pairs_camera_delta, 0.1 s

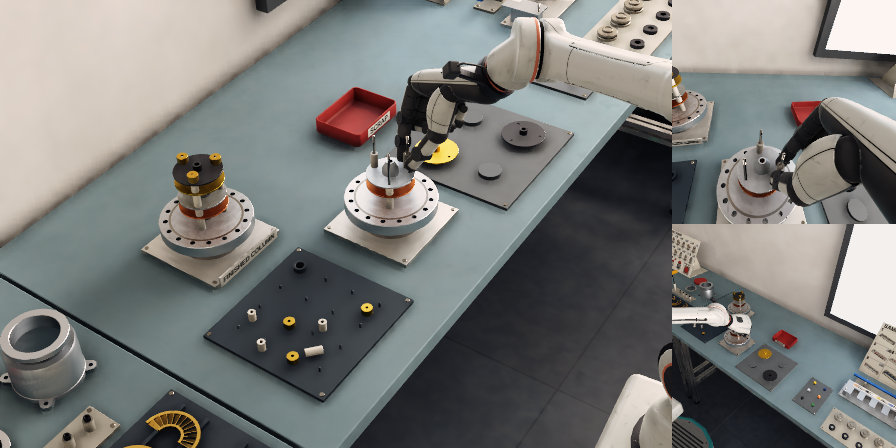R 116 -107 1578, -34 81 47, -41 -58 70, 0, tips 22 54 176, 23 81 177, 10 64 89, -14 61 79, -31 59 72. Base. Camera 1079, -5 -75 -66

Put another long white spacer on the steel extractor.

position x=+0 y=-1 z=+0 rotation rx=+0.1 ry=+0.1 rz=+0.0 grip=+2 thumb thumb_x=+0 thumb_y=-4 thumb_z=+0 index index_x=-1 index_y=+3 index_z=+0 middle middle_x=+0 middle_y=+0 middle_z=+1 ring ring_x=+0 ring_y=+0 ring_z=+1 little little_x=+0 little_y=+0 little_z=+0 | base forward=+0 left=+0 turn_left=+0.0
